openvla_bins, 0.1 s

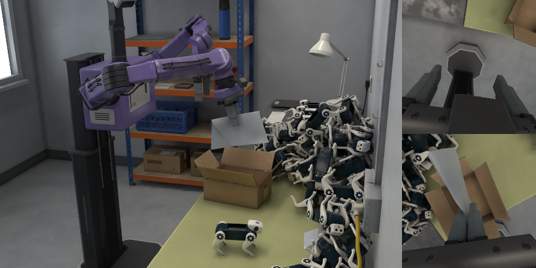R 119 -41 1639, 27 94 20, -66 33 -68, 6. L 7 -154 1929, 3 95 31, -31 30 -90, 94. Camera 1512, -3 -95 -31

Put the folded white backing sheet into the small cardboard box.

129 128 129 127 127 128 18 128 128 128 128 128 128 255
